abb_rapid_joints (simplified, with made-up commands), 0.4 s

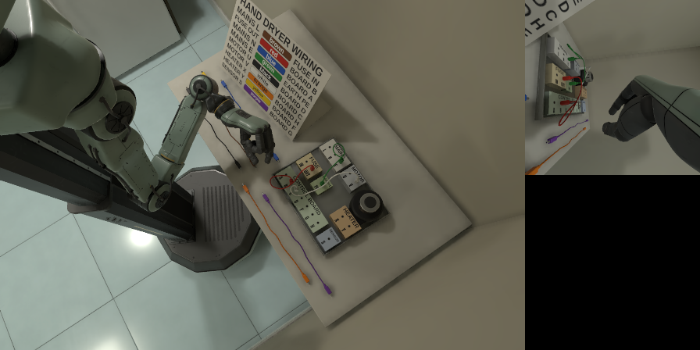R joints -53 -18 130 -83 -108 24, 363 -6 1060, 9 -81 -58, 90 -19 40, 9, tips 20 36 149, 21 76 150, 8 53 89, -13 48 80. Torso joints 750. Base. Camera 416 -348 2045, -5 28 -96, 99 -9 -8
MoveAbsJ [-53.0,-18.2,130.3,-82.7,-107.7,23.9], v10, fine, tool0;
g_MoveTo 9.4;
Set_thumb [19.9,35.9,148.9];
Set_index [20.8,76.3,149.9];
Set_middle [8.1,52.6,89.3];
Set_ring [-13.4,47.9,80.0];
Set_torso [750.1];
Set_base [0.0,0.0,0.0];

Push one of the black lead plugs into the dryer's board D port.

MoveAbsJ [-71.1,-25.4,127.4,-78.4,-111.3,23.9], v200, fine, tool0;
g_MoveTo 9.7;
Set_thumb [19.8,35.8,148.0];
Set_index [20.3,76.5,149.8];
Set_middle [8.1,52.8,89.2];
Set_ring [-13.6,48.2,79.2];
Set_base [0.2,0.0,0.0];
